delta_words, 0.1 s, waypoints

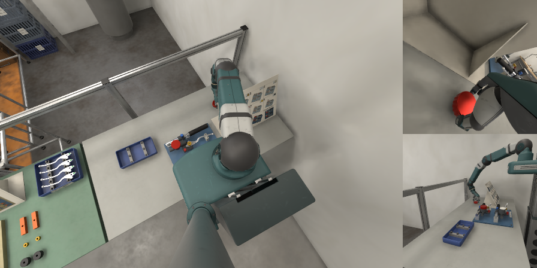R 106 971 627, -11 99 10, 16 11 -98, 32, tips 15 14 124, 15 79 125, 6 44 66. Base. Head -25 68. Camera 1002, 0 93 37, 100 0 0

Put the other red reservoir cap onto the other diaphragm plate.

R left 2 up 42 away 2 tipaway 2 ccw 19 tipleft 12 close 14t500513498i501486498m500501497 B500500500 E501498
